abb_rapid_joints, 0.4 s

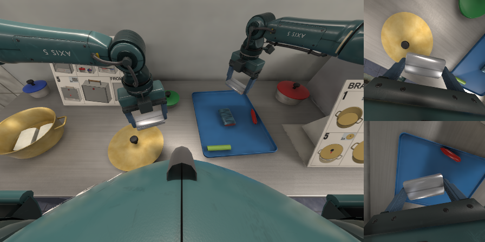R joints 101 35 -106 71 -78 83 -88, 568 -235 135, -1 0 -100, -84 -54 0, 88. L joints 106 35 -102 119 -80 81 -78, 368 103 152, 0 0 -100, 35 -94 0, 88. Torso joints 408. Base. Head 0 52. Camera 105 0 478, 62 0 -79, 0 -100 0
T_ROB_R: MoveAbsJ [100.5,34.6,-106.5,71.4,-78.2,83.2,-88.1], vmax, fine, tool0;
T_ROB_R: g_MoveTo 88.4;
T_ROB_L: MoveAbsJ [106.2,35.5,-102.4,119.3,-79.9,81.4,-78.0], vmax, fine, tool0;
T_ROB_L: g_MoveTo 88.3;
Set_torso [407.6];
Set_base [0.0,0.0,0.0];
Set_head [0.0,52.0];

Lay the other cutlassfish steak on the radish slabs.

T_ROB_R: MoveAbsJ [102.9,36.1,-107.4,80.7,-77.8,82.3,-97.4], vmax, fine, tool0;
T_ROB_R: g_MoveTo 85.1;
T_ROB_L: MoveAbsJ [106.5,35.5,-102.2,119.3,-79.6,81.6,-78.0], vmax, fine, tool0;
T_ROB_L: g_MoveTo 85.0;
Set_torso [405.4];
Set_base [0.0,-0.1,0.0];
